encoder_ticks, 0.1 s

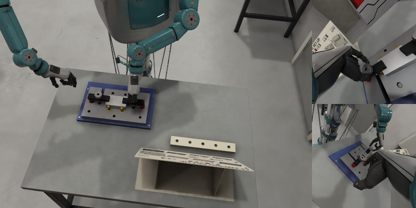R joints 38 103 -87 105 149 -38 -113, 211 -458 182, 0 0 -100, 40 92 0, 41, tips 15 8 124, 15 85 125, 6 43 74. L joints 43 -15 -88 67 8 -67 65, 357 -197 112, 0 0 -100, -90 44 0, 14, tips 3 -24 125, 27 -63 126, 7 -45 70. Torso joints 518. Base. Camera 1033 -456 1180, -47 27 -84, 44 90 4
2476,3219,1060,3241,3746,1614,766,41,15,8,124,15,85,125,6,43,74,2538,1878,1051,2813,2141,1285,2789,14,3,-24,125,27,-63,126,7,-45,70,518,0,0,2048

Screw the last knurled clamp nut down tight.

2476,3219,1060,3241,3746,1614,767,41,15,9,124,15,85,125,6,44,74,2538,1879,1052,2813,2141,1286,2788,0,2,-33,124,29,-56,124,7,-45,69,518,0,0,2048
